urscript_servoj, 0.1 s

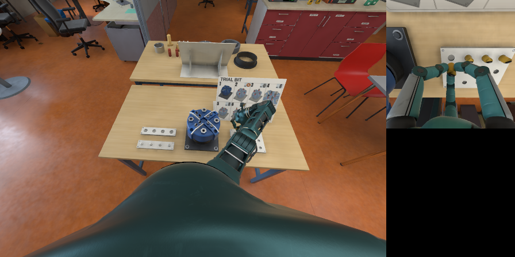R joints 45 49 43 40 -96 87, 507 -331 83, 0 0 -100, -63 -78 0, 14, tips 0 -14 152, 14 8 152, -13 7 152. Torso joints 660. Camera 98 -6 780, 53 -5 -85, -9 -100 0
servoj([0.7891, 0.8590, 0.7521, 0.6977, -1.6726, 1.5164])
rq_move(232)
set_thumb([0.000, -0.014, 0.152])
set_index([0.014, 0.008, 0.152])
set_middle([-0.013, 0.007, 0.152])
set_torso([0.660])

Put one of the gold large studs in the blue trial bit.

servoj([0.7893, 0.8584, 0.7431, 0.6969, -1.6649, 1.5094])
rq_move(255)
set_thumb([0.000, -0.005, 0.147])
set_index([0.001, 0.001, 0.144])
set_middle([-0.001, 0.000, 0.145])
set_torso([0.683])
